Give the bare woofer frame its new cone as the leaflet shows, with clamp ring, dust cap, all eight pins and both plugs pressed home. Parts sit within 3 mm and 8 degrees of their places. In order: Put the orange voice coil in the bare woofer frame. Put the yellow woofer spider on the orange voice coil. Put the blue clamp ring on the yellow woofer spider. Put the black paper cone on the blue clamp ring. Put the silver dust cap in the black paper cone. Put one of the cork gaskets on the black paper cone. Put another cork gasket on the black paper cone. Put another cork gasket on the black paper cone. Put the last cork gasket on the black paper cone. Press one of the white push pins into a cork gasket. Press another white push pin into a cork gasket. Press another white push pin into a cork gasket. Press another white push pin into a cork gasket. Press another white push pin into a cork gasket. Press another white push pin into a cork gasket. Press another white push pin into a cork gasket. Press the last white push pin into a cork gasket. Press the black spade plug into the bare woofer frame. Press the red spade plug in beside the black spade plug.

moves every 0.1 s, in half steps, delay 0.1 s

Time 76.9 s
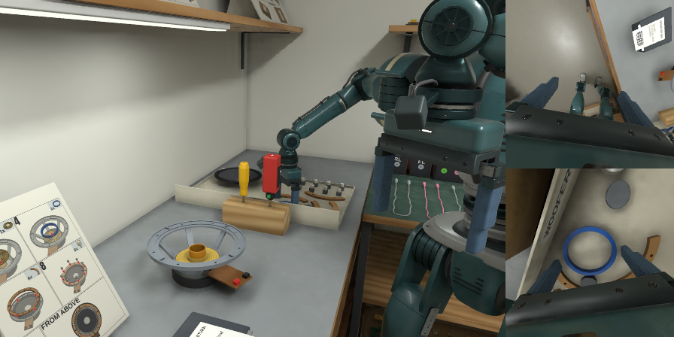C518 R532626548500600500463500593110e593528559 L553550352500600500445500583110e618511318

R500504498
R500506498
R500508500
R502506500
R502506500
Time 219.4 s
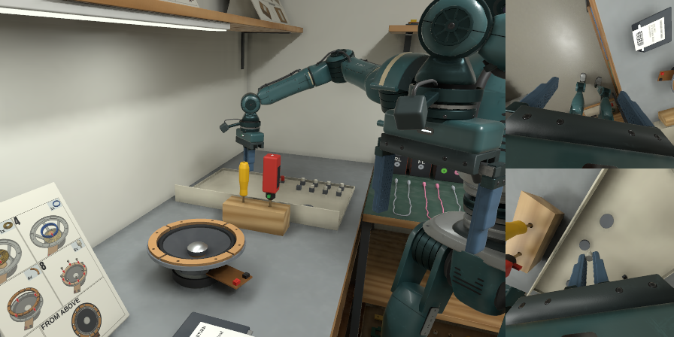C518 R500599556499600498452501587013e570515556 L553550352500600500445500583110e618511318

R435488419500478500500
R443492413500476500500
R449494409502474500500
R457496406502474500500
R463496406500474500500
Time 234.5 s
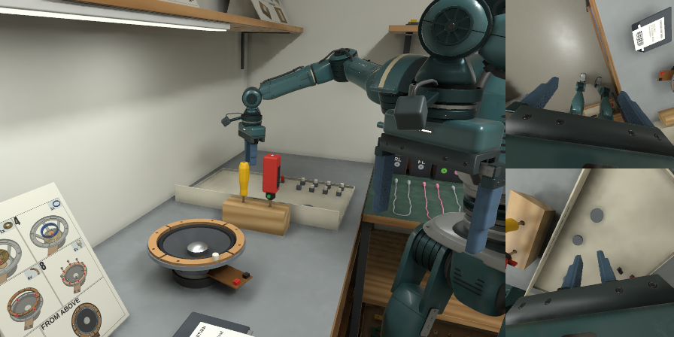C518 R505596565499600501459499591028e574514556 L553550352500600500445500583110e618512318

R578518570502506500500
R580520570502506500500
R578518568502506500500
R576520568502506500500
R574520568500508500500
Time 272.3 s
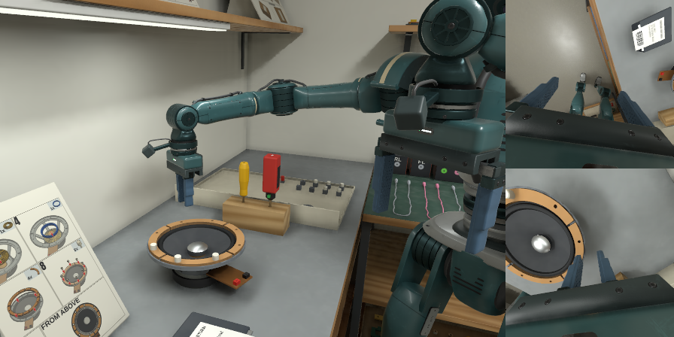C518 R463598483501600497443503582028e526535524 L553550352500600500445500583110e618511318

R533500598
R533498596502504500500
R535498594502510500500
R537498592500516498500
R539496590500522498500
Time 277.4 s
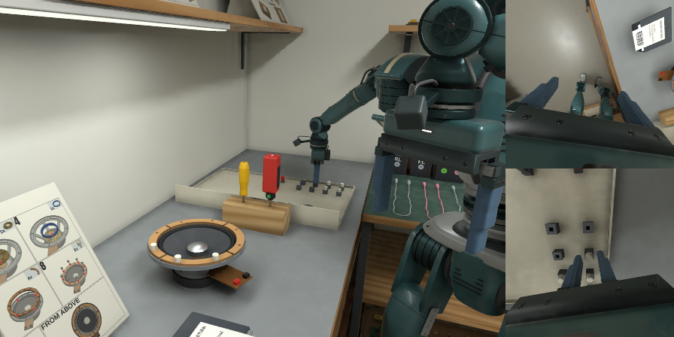C518 R567625605500600500518500598028e604525558 L553550352500600500445500583110e618511318

hold
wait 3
R500500500500500500472
hold
hold
hold
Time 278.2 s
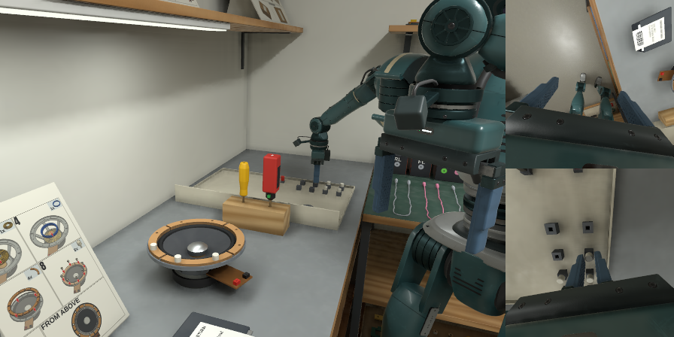C518 R567625605500600500518500598014e604525558 L553550352500600500445500583110e618511318

hold
hold
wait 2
R498488502
R498474502
R500462500500496500500
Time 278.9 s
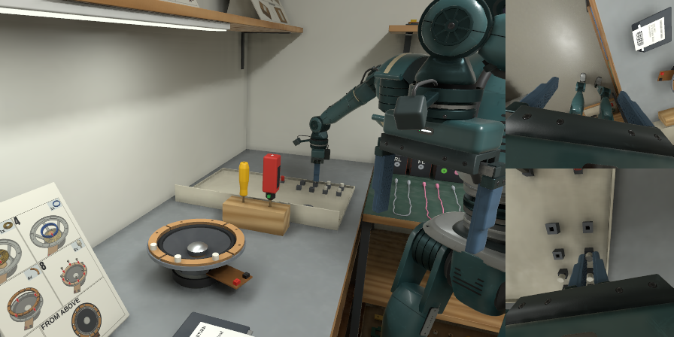C518 R567623605501600500518500598013e604525558 L553550352500600500445500583110e618511318

R498456498500490500500
R483462489500480500500
R465474476500470500500
R448482465500466500500
R437484455498464500500
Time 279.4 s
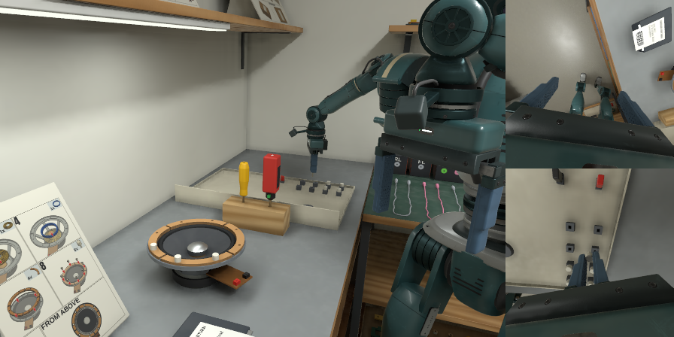C518 R561614602501600500500500600013e605518557 L553550352500600500445500583110e618511318

R431482452498468500500
R429480450500476500500
R425476446500484500500
R421472442500490500500
R417472443500494500500
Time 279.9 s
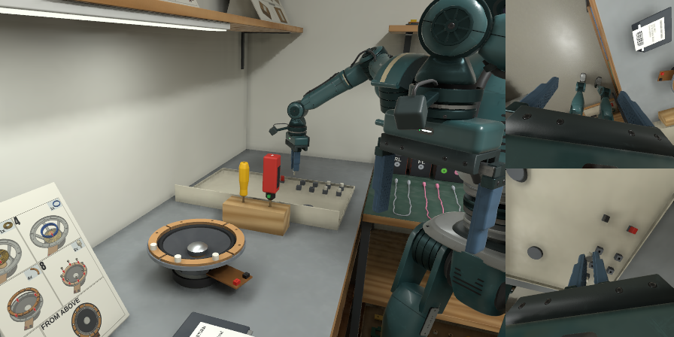C518 R542608588501600500477500597013e598512557 L553550352500600500445500583110e618511318

R413474445500496502500
R415476445500494500500
R417474443500494500500
R417476443500494500500
R419478442500494502500
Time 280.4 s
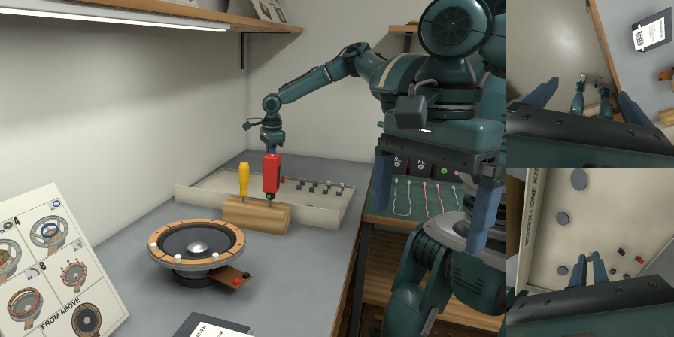C518 R518600572500600501472500596013e584510557 L553550352500600500445500583110e618511318

R423480440500494502500
R424480436500494500500
R426482430500494500500
R430486424500494500500
R433490420500494500500
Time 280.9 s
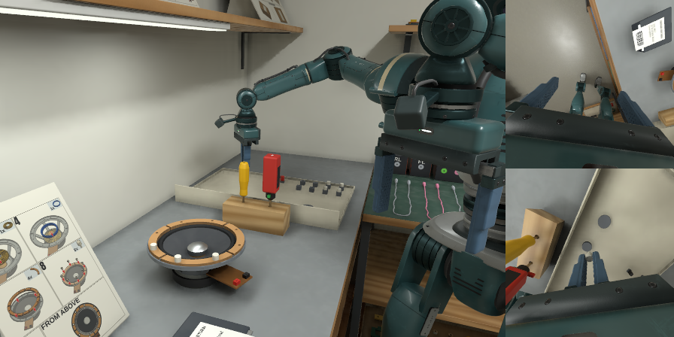C518 R497595554500600501466499594013e569513555 L553550352500600500445500583110e618511318

R439494415500492502500
R445498413502484502500
R451500413502478500500
R453502412500474500500
R455502412500474502500
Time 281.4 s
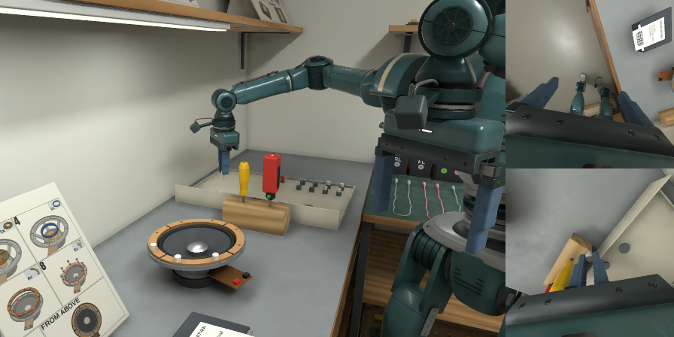C518 R482594530500600502453498588013e553520550 L553550352500600500445500583110e618511318

R455502408502474502500
R455504406502474502500
R453504406500484502500
R453502406e441528445
R455502404
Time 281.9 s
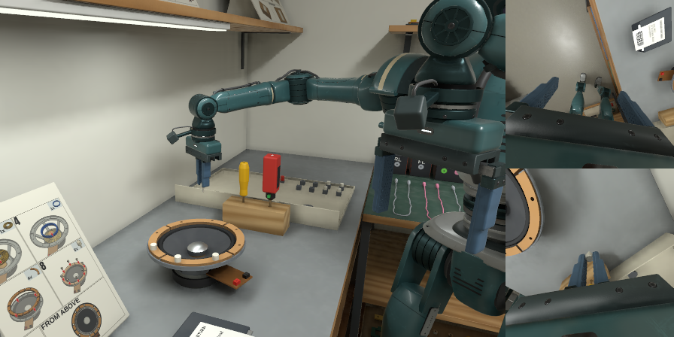C518 R469595504498600502437497577013e538530539 L553550352500600500445500583110e618511318

R457502404
R461504406502500500500
R459500406
R459500406
R459502406
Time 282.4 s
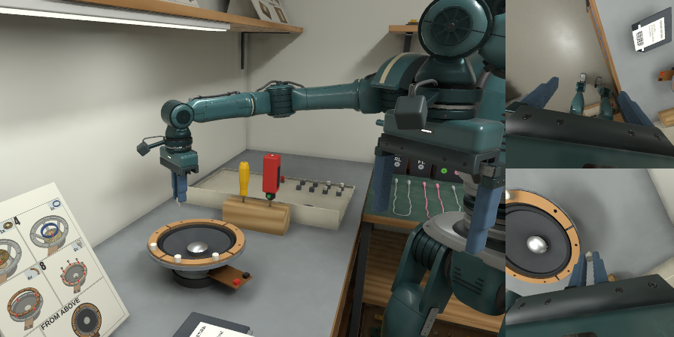C518 R457595478499600503437497577013e523536519 L553550352500600500445500583110e618511318

R463502412500498502500
R470502424
R479514449
R487524475
R496522492
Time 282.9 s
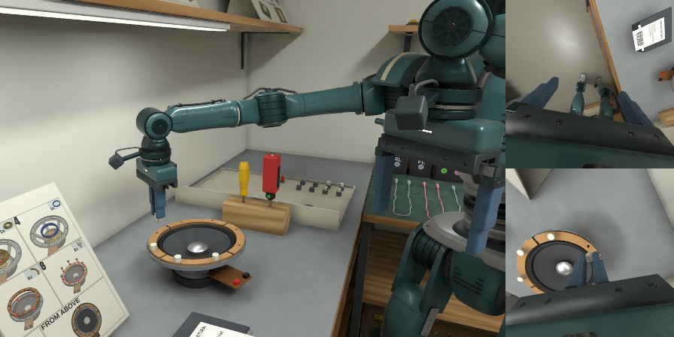C518 R449598459498600503436496577013e515539496 L553550352500600500445500583110e618511318

R500514500
R500506502
R500502500
hold
hold
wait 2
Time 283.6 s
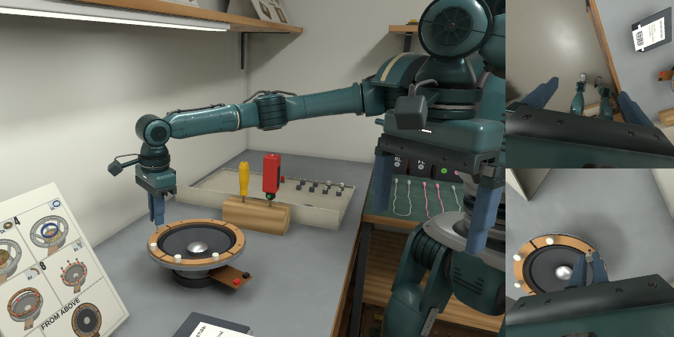C518 R449600458498600503436496577013e515540495 L553550352500600500445500583110e618511318

hold
R500502500
R502504502
R502506500
R500504500
R500504500
R500506500
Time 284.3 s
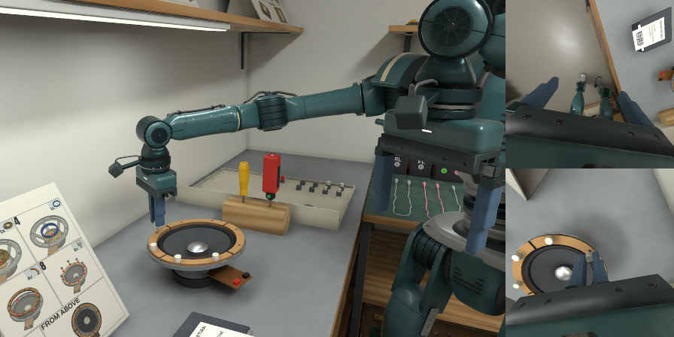C518 R449601458498600503436496577013e515541495 L553550352500600500445500583110e618511318

R500506500
R500504500
R500504500
R500506500
R500506500
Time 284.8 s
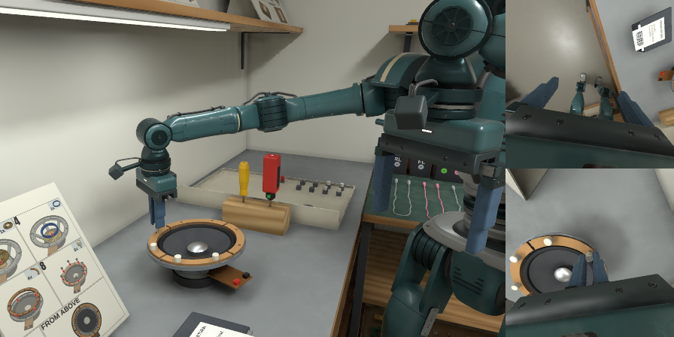C518 R449602458498600503436496577013e515541495 L553550352500600500445500583110e618511318

R500508502
R500510502
R502510502
R502508500
R502508500
R502510500
